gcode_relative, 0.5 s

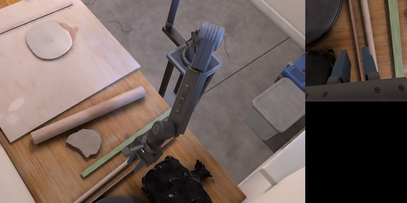R 511 239 80, 50 3 -86, 5 -100 0, 25. Camera 803 463 1147, -40 -31 -86, -78 61 14

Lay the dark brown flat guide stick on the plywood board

G91 G1 X12.6 Y0.9 Z-35.1
